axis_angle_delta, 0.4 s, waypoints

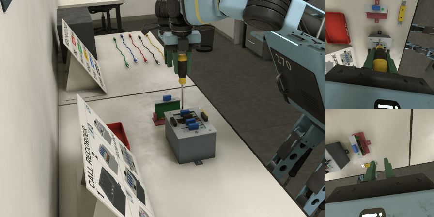R 463 -289 200, 0 0 -100, 1 -100 0, 24. L 477 -64 262, 0 0 -100, -98 17 0, 29. Base. Camera 794 965 702, -20 -85 -48, -97 25 -4

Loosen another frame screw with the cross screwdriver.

right position: 0.0 0.0 -0.1; rotation: 0.50 0.57 -0.65 0.2
left position: 0.0 0.1 0.4; rotation: 0.50 0.27 -0.82 0.3; gripper: 0.0
base: 0.0 0.0 0.0
